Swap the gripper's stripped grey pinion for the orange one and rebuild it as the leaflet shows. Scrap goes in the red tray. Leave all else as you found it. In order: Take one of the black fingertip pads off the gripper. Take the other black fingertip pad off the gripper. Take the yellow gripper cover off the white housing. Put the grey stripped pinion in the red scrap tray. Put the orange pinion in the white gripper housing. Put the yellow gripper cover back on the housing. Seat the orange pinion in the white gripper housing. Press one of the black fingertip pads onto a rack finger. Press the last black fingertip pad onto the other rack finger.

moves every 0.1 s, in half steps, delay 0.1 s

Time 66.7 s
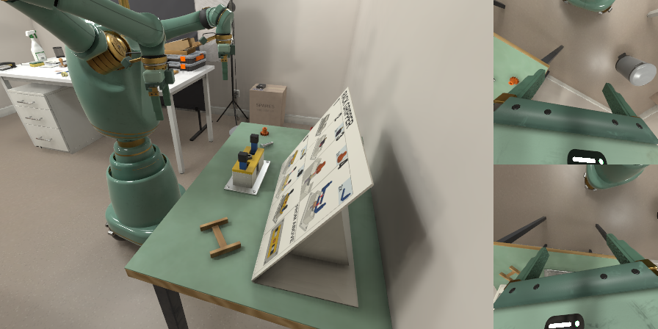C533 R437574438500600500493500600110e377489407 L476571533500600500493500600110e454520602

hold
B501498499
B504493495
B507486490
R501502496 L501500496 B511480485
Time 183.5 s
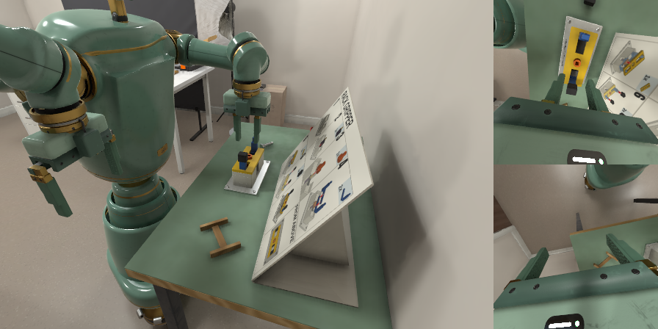C533 R431574341500600500528500596110e365489333 L500582407501600499596499471041e504545477

L522502574e515510569
L522502579
L524504582
L524504582
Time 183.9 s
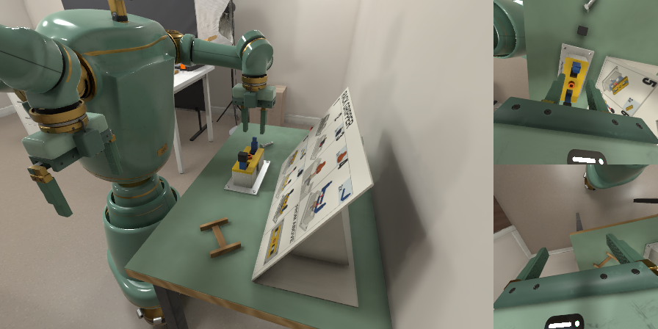C533 R431574341500600500528500596110e365489333 L505583423501600499596499471041e508547492

L521506577
L515526560e495528556
L510548542e490548537
L506562521e485556519
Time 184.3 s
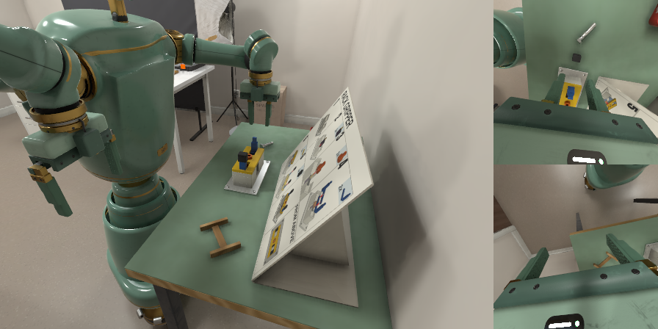C533 R431574341500600500528500596110e365489333 L510585438500600499596499471041e508550507

L504566507
L500566500
L501564497
L502556499
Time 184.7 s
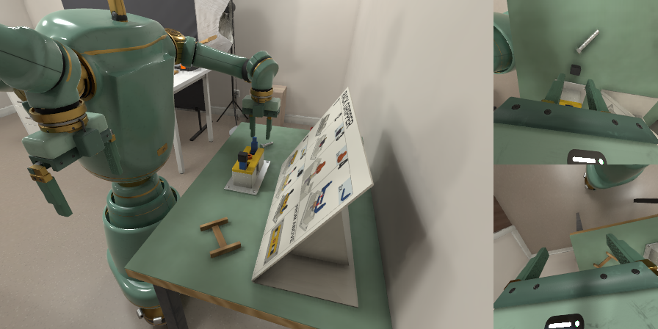C533 R431574341500600500528500596110e365489332 L511599441500600500596500471041e505562510

L500548500
L498538501
L496530502e487530502
L499520503e489524501
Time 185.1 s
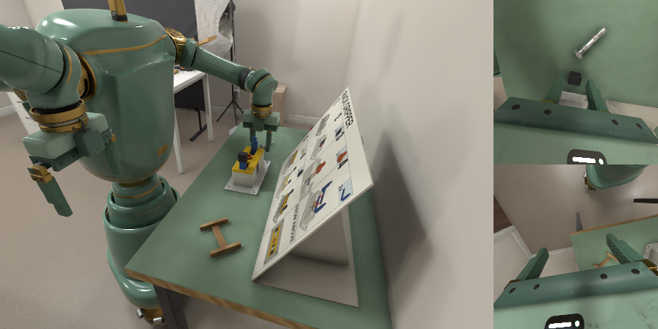C533 R431574341500600500528500596110e365489332 L511610441500600500596500471041e501569510

L499512503
L498506501
hold
hold
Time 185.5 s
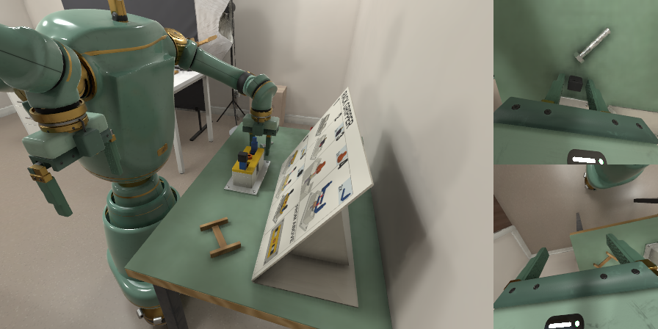C533 R431574341500600500528500596110e365489333 L511613441500600500596500471041e500573510

L500498500
hold
L499498498
L496500497500500500460
L497500499
hold
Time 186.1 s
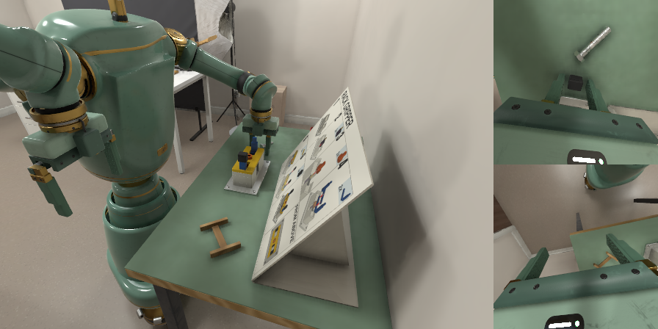C533 R431574341500600500528500596110e365489333 L510613441500600500596500471032e500573510

hold
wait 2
L498492501
L498484501
L500472500
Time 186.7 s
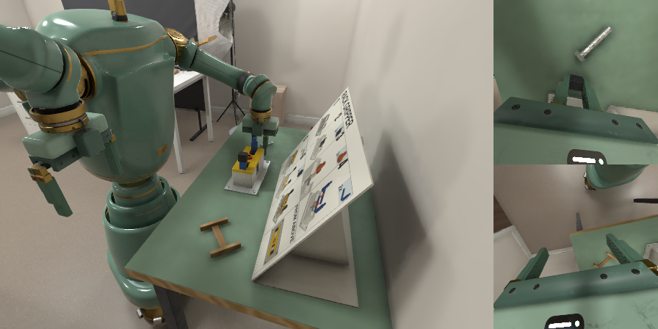C533 R431574341500600500528500596110e365489333 L510613441500600500596500471024e500572510

L500460500
L499448498
L501440497
L501432502
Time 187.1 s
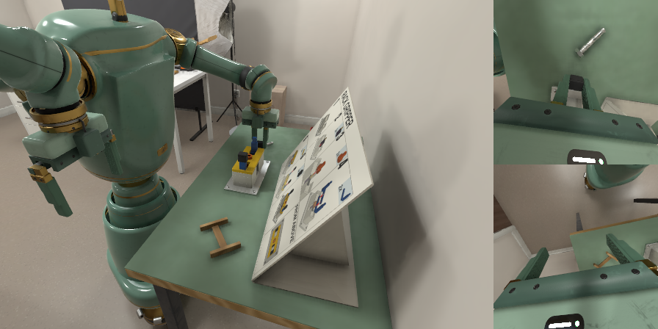C533 R432574341500600500528500596110e365489333 L510605440500600499596500471024e503566510

L499428503e517446498
L498428496
L497432486
L492444466
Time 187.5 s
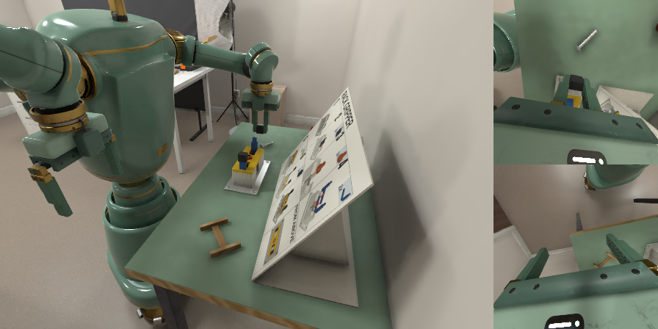C533 R431574341500600500528500596110e365489333 L510590440500600499596499471024e507554509

L485464449
L482482442
L481496445e499500445
L483510453
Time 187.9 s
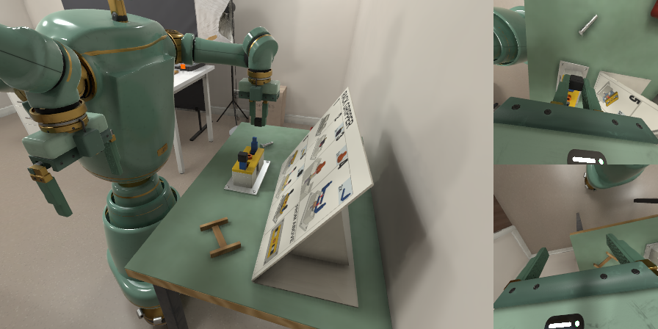C533 R431574341500600500528500596110e365489333 L508582431500600500596500471024e508546500

L486518464
L493520481
L497516495
L498508501
